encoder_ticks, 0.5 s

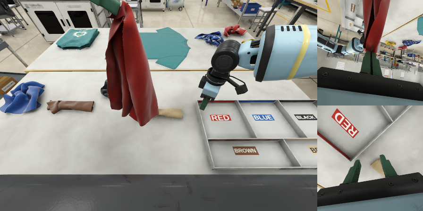R joints 129 37 -118 103 101 -71 0, 491 -194 960, 0 0 -100, -87 49 0, 50. L joints 112 42 -46 112 109 -76 2, 431 81 1300, 21 -79 -58, 97 26 0, 2. Torso joints 453. Base. Head 0 52. Camera 161 0 1361, 62 0 -79, 0 -100 0
3516,2473,706,3220,3193,1244,2048,50,3317,2531,1524,3317,3286,1189,2066,2,453,0,0,2048,2048,2640

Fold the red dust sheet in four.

3516,2473,706,3220,3193,1244,2048,50,3317,2532,1524,3320,3282,1191,2064,0,453,0,0,2048,2047,2639
